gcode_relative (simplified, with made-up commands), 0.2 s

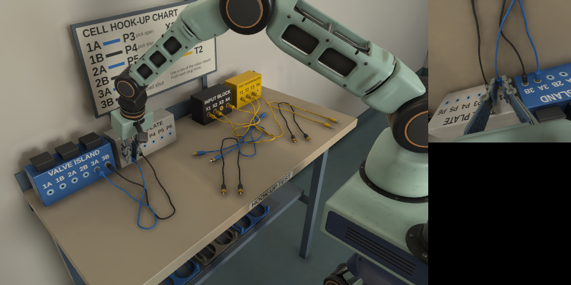R 669 253 56, 33 0 -94, 1 100 0, 13. Base. Camera -90 613 620, 61 -56 -55, -69 -72 -4

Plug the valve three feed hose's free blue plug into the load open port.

G91 G1 X4.8 Y0.0 Z-0.1 A0.0 B0.0 C0.0 S0.0
